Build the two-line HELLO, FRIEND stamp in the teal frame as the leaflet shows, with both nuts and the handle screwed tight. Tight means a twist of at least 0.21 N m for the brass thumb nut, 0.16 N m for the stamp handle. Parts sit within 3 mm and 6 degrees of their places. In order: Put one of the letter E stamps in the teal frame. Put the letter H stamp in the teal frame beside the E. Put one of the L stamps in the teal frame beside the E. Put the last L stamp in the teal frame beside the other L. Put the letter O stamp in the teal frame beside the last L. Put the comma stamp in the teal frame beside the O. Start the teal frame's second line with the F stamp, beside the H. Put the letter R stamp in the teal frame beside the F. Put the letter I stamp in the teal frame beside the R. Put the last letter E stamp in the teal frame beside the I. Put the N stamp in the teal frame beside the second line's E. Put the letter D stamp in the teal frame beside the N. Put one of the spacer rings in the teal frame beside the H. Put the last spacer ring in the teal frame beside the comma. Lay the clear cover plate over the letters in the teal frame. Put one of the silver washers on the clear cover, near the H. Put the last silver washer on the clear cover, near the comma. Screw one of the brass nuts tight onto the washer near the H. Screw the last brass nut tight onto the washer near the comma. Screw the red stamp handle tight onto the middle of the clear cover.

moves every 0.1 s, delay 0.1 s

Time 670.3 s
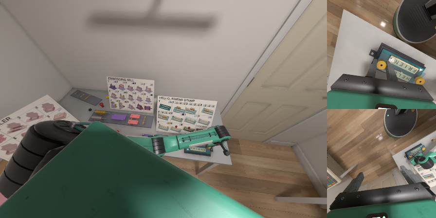C552 R634587256500600499413500549110e652570174 L582695314500600499401500485026e490641297 E529552

L498499500500522500500
L498499500500536500500
L499499499500546500500e499490523
L499499500500551500500e500488525
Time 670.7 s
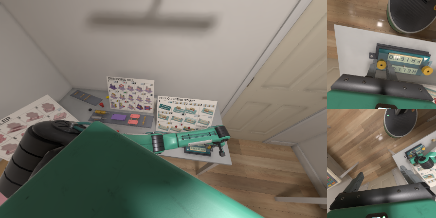C552 R634587256500600499413500549110e652570174 L582695314500600499403500524026e489640300 E529552

L499499500500552500500e500487522
L499499500500552500500e501487520
L499499499500552500500e502487519
L500499500500551500500e503487518
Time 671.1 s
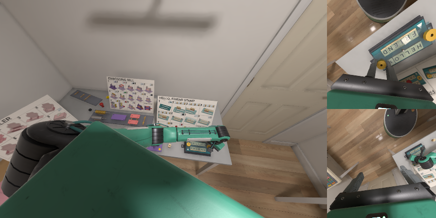C552 R634587256500600499413500549110e652569174 L582695314499600500447500585026e489635310 E529552

L500499500500551500500e503486517
L500499500500552499500e504486517
L499499499500552499500
L499498499500552500500
